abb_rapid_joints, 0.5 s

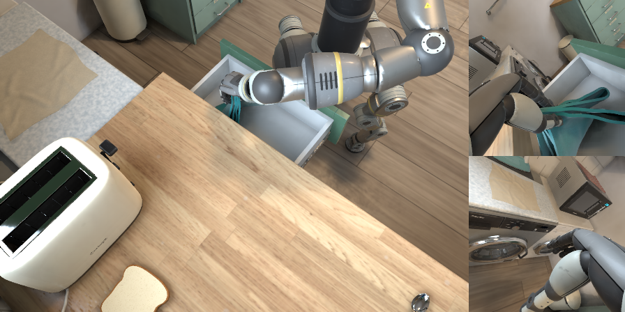R joints 107 23 -92 110 -119 87 -91, 550 23 1115, 1 0 -100, 100 0 1, 81, tips 13 -10 103, 18 89 104, 3 89 105, -11 90 102, -24 88 86. L joints -11 70 6 98 108 -53 -62, 451 409 901, 8 -10 -99, -63 77 -13, 4, tips 17 -27 106, 18 -45 106, 4 -43 106, -11 -38 102, -23 -39 92. Torso joints 266. Camera 481 965 1696, -1 -43 -90, -99 9 -4
T_ROB_R: MoveAbsJ [107.4,22.7,-91.8,110.0,-118.7,87.2,-91.5], vmax, fine, tool0;
T_ROB_R: g_MoveTo 80.6;
T_ROB_R: Set_thumb [12.5,-10.3,103.3];
T_ROB_R: Set_index [17.7,89.0,104.3];
T_ROB_R: Set_middle [3.3,89.5,105.3];
T_ROB_R: Set_ring [-10.5,89.9,102.2];
T_ROB_R: Set_little [-23.7,87.8,85.8];
T_ROB_L: MoveAbsJ [-10.6,69.9,6.5,97.7,108.2,-53.0,-62.3], vmax, fine, tool0;
T_ROB_L: g_MoveTo 4.0;
T_ROB_L: Set_thumb [17.2,-27.5,106.1];
T_ROB_L: Set_index [18.5,-45.4,106.5];
T_ROB_L: Set_middle [3.6,-42.9,105.8];
T_ROB_L: Set_ring [-10.7,-38.4,102.0];
T_ROB_L: Set_little [-23.0,-39.5,92.1];
Set_torso [265.6];

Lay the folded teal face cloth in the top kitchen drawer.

T_ROB_L: MoveAbsJ [-16.5,66.6,11.3,95.4,109.2,-54.0,-68.4], vmax, fine, tool0;
T_ROB_L: g_MoveTo 0.0;
T_ROB_L: Set_thumb [14.7,-49.4,98.1];
T_ROB_L: Set_index [16.8,-33.0,102.3];
T_ROB_L: Set_middle [3.9,-37.5,103.1];
T_ROB_L: Set_ring [-10.4,-38.6,102.5];
T_ROB_L: Set_little [-23.1,-39.4,92.1];
